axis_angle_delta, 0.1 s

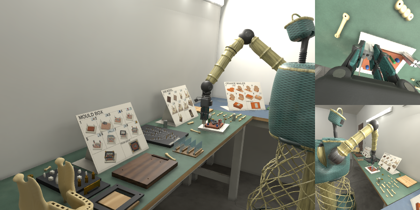R 624 124 957, 0 0 -100, 20 -98 0, 24. Base. Camera -272 1917 1487, 58 -78 -22, -79 -61 4

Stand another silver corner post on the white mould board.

position: 0.1 0.0 -1.4; rotation: 0.38 -0.92 0.07 0.2; gripper: 0.0
base: 0.0 0.0 0.0
